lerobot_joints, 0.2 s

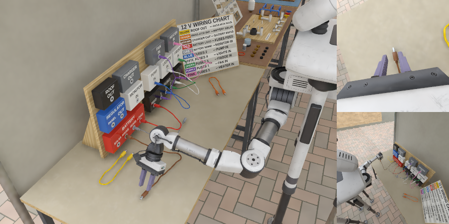R joints -90 72 76 89 138 94 110, 640 522 62, 8 49 -87, 98 -17 0, 30. Torso joints 657. Base. Camera 145 1166 1051, 39 -69 -61, -88 -46 -4
{"j1.pos": -90.2, "j2.pos": 72.0, "j3.pos": 75.9, "j4.pos": 89.2, "j5.pos": 137.7, "j6.pos": 94.0, "j7.pos": 109.9, "grip.pos": 27, "t1.pos": 657.4, "forward.pos": 0.0, "left.pos": 0.0, "turn_left.pos": 0.0}

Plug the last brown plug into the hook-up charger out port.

{"j1.pos": -90.3, "j2.pos": 72.0, "j3.pos": 76.0, "j4.pos": 89.2, "j5.pos": 137.7, "j6.pos": 93.9, "j7.pos": 110.0, "grip.pos": 27, "t1.pos": 657.4, "forward.pos": 0.0, "left.pos": 0.0, "turn_left.pos": 0.0}
